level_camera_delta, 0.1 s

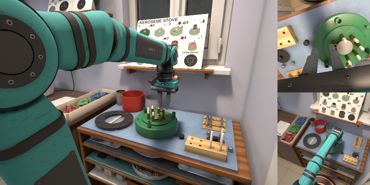R 106 277 656, 0 100 1, -85 -1 52, 26. Camera 449, -1 31 95, 100 3 0

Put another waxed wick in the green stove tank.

R546488461499522500500
